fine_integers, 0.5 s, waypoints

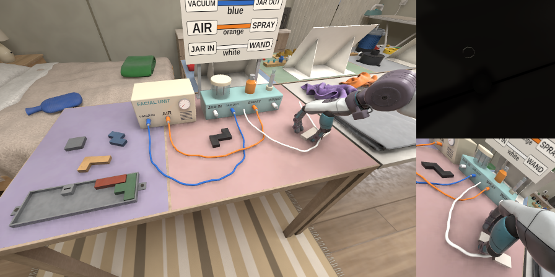R 600 -511 822, 2 1 -100, 97 26 2, 38, tips 21 29 153, 30 87 155, 6 87 154. L 760 560 932, 0 -2 -100, -8 100 -2, 66, tips 21 -15 153, 30 -101 155, 5 -102 155. Camera 257 -24 1233, 70 -21 -69, -29 -96 0
60005,-51104,82232,19037,24798,281,3796,2146,2863,15318,2978,8663,15462,600,8736,15449,75975,56045,93171,1335,-31373,380,6632,2145,-1453,15338,2983,-10096,15478,544,-10153,15453

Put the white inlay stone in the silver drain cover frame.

59726,-51175,82130,19037,24798,281,867,2183,4065,15184,2980,7475,15355,599,7748,15435,75971,56050,93171,1337,-31373,380,6608,2117,-1496,15336,2978,-10064,15478,547,-10167,15454
